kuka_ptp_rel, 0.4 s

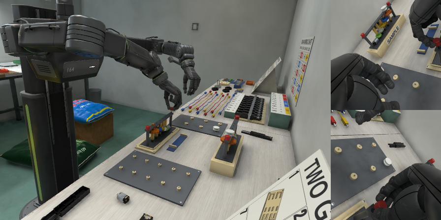R joints 96 8 -107 98 -124 62 -99, 504 101 101, 0 0 -100, 93 38 0, 8, tips 12 29 105, 20 49 105, 5 49 106, -9 35 48, -18 34 44. L joints 82 69 -84 108 90 -52 8, 517 242 139, -8 -11 -99, -84 54 0, 18, tips 13 -24 104, 20 -55 106, 5 -55 105, -8 -34 55, -18 -33 50. Torso joints 657. Base. Camera 829 -677 377, -39 86 -33, 90 43 6

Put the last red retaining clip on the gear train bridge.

R: PTP_REL {A1 -0.09, A2 -0.01, A3 -0.08, A4 -0.10, A5 -0.09, A6 -0.10, A7 -0.02}
R: GRIP(0.0)
